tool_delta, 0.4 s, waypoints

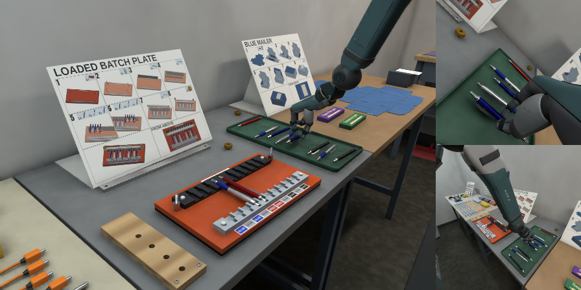R 278 423 1015, 3 100 3, -68 0 73, 0, tips 15 35 125, 16 57 126, 7 43 69. Base. Camera 460, 2 42 91, 100 -5 0

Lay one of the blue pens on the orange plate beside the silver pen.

R501500481t500503500i500496499m500500499 B500500500
